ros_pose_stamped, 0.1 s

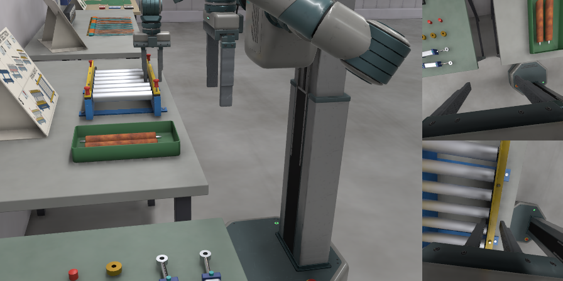R 433 -213 89, 1 0 -100, -100 0 -1, 41. L 346 520 257, 0 0 -100, 0 -100 0, 128. Base. Camera 551 1462 544, -18 -90 -39, -98 19 1
right_pose: {position: {x: 0.4334, y: -0.2130, z: 0.0894}, orientation: {x: -0.707, y: 0.707, z: -0.002, w: 0.002}}
right_gripper: {position: 0.0407}
left_pose: {position: {x: 0.3464, y: 0.5203, z: 0.2574}, orientation: {x: 1.000, y: 0.001, z: -0.001, w: 0.001}}
left_gripper: {position: 0.1280}
base: {forward: 0.0000, left: 0.0000, turn_left: 0.000}

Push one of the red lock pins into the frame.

right_pose: {position: {x: 0.4334, y: -0.2118, z: 0.0998}, orientation: {x: -0.707, y: 0.707, z: -0.002, w: 0.002}}
left_pose: {position: {x: 0.3465, y: 0.5205, z: 0.2574}, orientation: {x: 1.000, y: 0.001, z: 0.000, w: 0.000}}
base: {forward: 0.0000, left: 0.0001, turn_left: 0.000}
